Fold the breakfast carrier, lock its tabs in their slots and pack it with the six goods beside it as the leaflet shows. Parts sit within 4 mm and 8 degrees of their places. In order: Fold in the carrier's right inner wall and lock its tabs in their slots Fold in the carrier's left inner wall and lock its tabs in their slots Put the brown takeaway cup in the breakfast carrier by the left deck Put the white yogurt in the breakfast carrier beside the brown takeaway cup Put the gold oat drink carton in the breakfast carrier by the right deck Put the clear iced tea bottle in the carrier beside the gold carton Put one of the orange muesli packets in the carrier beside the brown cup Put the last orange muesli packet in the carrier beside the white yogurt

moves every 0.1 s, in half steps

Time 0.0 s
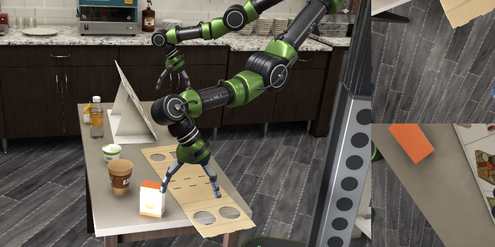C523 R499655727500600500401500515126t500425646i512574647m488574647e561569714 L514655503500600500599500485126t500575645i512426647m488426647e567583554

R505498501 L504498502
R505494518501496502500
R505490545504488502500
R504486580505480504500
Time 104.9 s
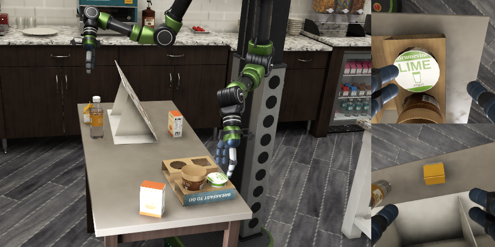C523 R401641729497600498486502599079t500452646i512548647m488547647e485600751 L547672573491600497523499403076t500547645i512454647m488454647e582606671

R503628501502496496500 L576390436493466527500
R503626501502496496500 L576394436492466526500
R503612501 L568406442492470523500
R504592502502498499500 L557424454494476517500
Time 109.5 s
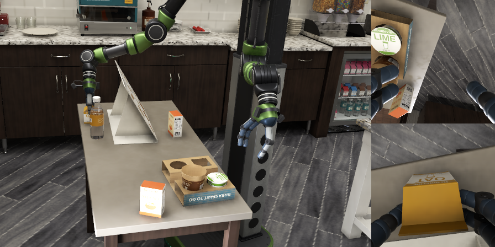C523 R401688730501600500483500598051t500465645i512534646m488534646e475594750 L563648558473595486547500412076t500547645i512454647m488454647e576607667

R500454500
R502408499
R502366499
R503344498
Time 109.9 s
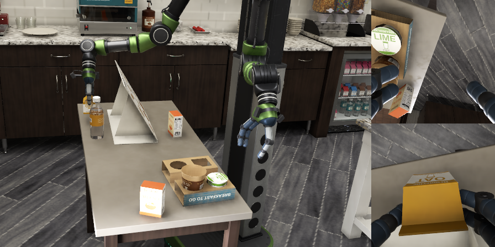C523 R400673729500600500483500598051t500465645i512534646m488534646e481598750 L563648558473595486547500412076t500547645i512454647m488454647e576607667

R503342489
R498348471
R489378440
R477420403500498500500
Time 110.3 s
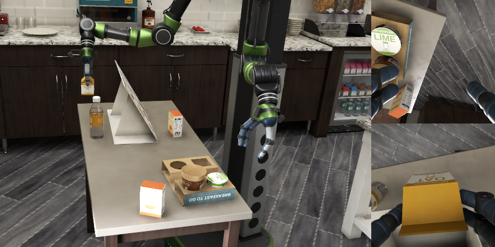C523 R399650723500600500483500599051t500465645i512534646m488534646e483599749 L563648559473595486547500412076t500547645i512454647m488454647e576607667

R470460372499496498500
R467484353499496498500
R472494346500496500500
R481498342500496500500
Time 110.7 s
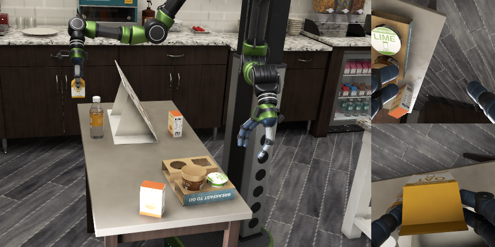C523 R393647699501600501480500598051t500465645i512534646m488534646e474593740 L563648558473595486547500412076t500547645i512454647m488454647e576607667

R497500341498496501500
R513500341498496501500
R532500346499494503500
R552500353
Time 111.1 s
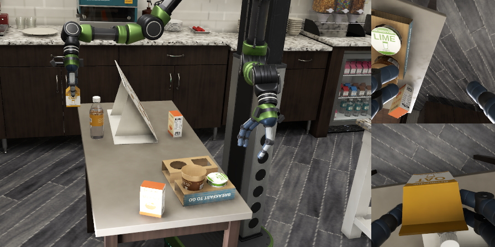C523 R396648672501600501478499597051t500465645i512534646m488534646e469587728 L563648558473595486547500412076t500547645i512454647m488454647e576607667

R576500371498494501500
R602498393
R627496420498494501500
R645490443
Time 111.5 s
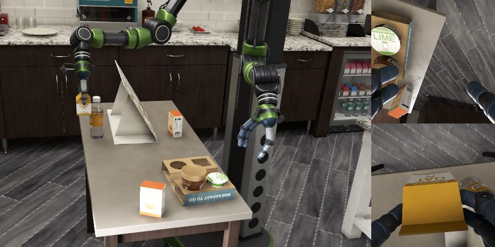C523 R413648654500600501475499597051t500465645i512534646m488534646e477590721 L563648558473595486547500412076t500547645i512454647m488454647e576607667

R656488466498494501500
R658484486
R659486497499496498500
R657488500499496498500
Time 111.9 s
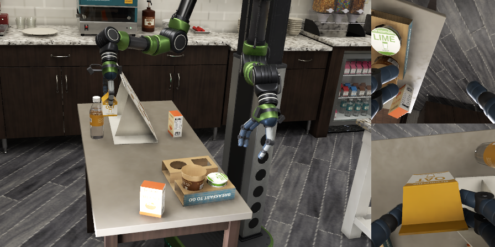C523 R440646651500600500472500596051t500465645i512534646m488534646e495600726 L564648558473595486547500412076t500547645i512454647m488454647e576607667

R658492495
R658496486499496498500
R658498479
R657500472
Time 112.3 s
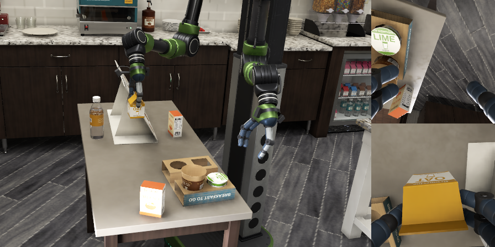C523 R463645648500600500471500596051t500465645i512534646m488534646e509605733 L563648558473595486547500412076t500547645i512454647m488454647e576607667

R656502466500498500500
R653506457499496498500
R648512445499496498500
R641516433
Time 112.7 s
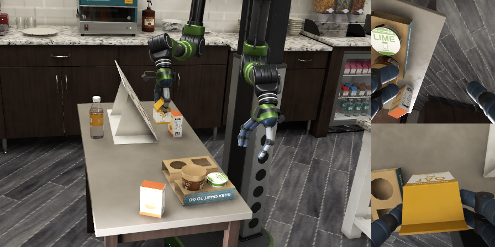C523 R492647640500600500469500595051t500465645i512534646m488534646e517606736 L563648558473595486547500412076t500547645i512454647m488454647e576607667

R634520424
R630522417499498498500
R627528416
R626532414
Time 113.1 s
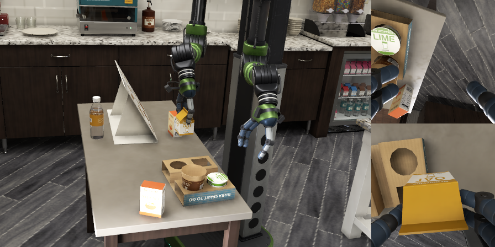C523 R514652625500600501468499595051t500465645i512534646m488534646e520605728 L563648558473595486547500412076t500547645i512454647m488454647e576607667

R611550425498498501500
R589576442
R558594465
R531594485
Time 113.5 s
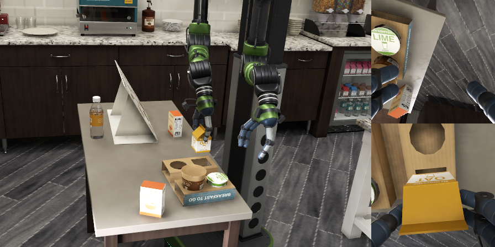C523 R528663616500600501467499594051t500465645i512534646m488534646e523602719 L564648558473595486547500412076t500547645i512454647m488454647e576607667

R511572499
R499540503
hold
hold
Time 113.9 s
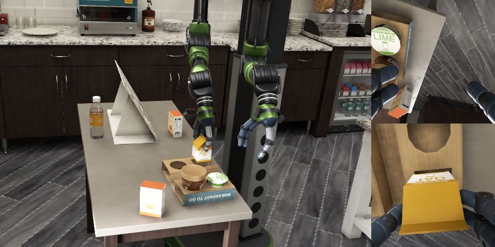C523 R529672615500600500467500594051t500465645i512534646m488534646e523601717 L563648558473595486547500412076t500547645i512454647m488454647e576607667

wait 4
R500498504
hold
hold
hold
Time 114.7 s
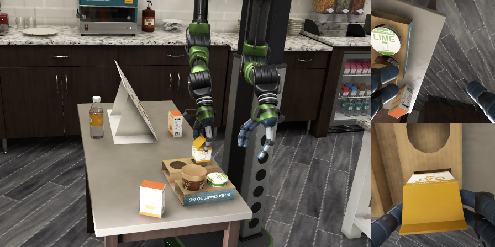C523 R529672615500600500467500594051t500465645i512534646m488534646e523601717 L563648558472595486547500412076t500547645i512454647m488454647e576607667

R501508506500498500500
R503520510
R503532510
R502540508
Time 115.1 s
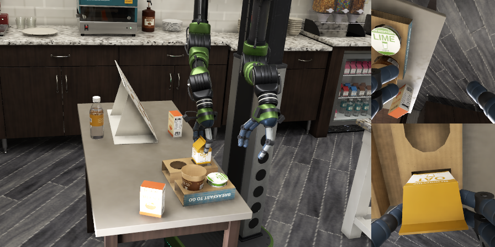C523 R529676616500600500467500594051t500465645i512534646m488534646e523601717 L563648558472595486547500412076t500547645i512454647m488454647e576607667

R502550503
R502558503
R502554503
R501542502
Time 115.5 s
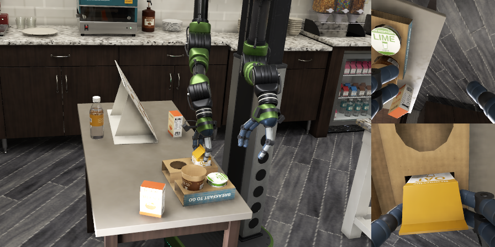C523 R529685616500600500466500594051t500465645i512534646m488534646e523600714 L563648558472595486547500412076t500547645i512454647m488454647e576607667

R501524502
hold
hold
R500502504
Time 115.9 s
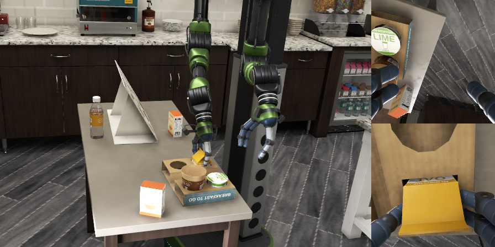C523 R529688616500600500466500594051t500466645i512534646m488534646e523599713 L563648558472595486547500412076t500547645i512454647m488454647e576607667

hold
Rt500519496i500483496m500483496
R501498502
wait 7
Rt500513498i500488498m500488498
Rt500504500i500497500m500497500
Rt500499500i500501500m500501500
Rt500498500i500502500m500502500
Rt500497500i500503500m500503500
Rt500497500i500503500m500503500
Rt500497500i500503500m500503500
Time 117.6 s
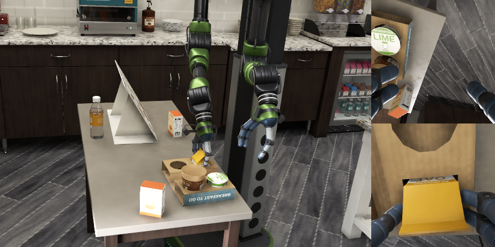C523 R529688616500600500466500594059t500461645i512537647m488537646e523599713 L563648558472595486547500412076t500547645i512454647m488454647e576607667

hold
R500492504
R500468504
R500436504
